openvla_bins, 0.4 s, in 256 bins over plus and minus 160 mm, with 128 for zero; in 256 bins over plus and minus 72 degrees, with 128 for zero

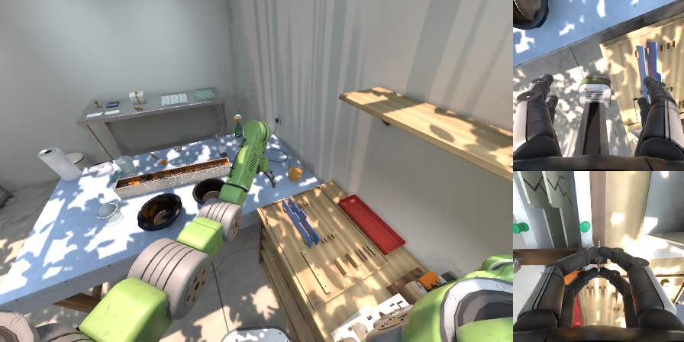R 587 425 558, 0 73 68, -91 28 -29, 0, tips 19 -7 145, 18 7 146, -18 6 146, -18 -6 146. L 2 53 762, 0 73 68, 100 -4 4, 126, tips 18 74 147, 18 -74 147, -18 -74 147, -18 74 147. Base. Camera 842, 0 -73 -69

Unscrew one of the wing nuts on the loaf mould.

128 128 128 128 84 87 0 128 128 128 129 127 127 129 127 127 129 128 128 128 128 128 128 128 128 255 128 128 128 128 128 128 128 128 128 128 128 128 128 128 128
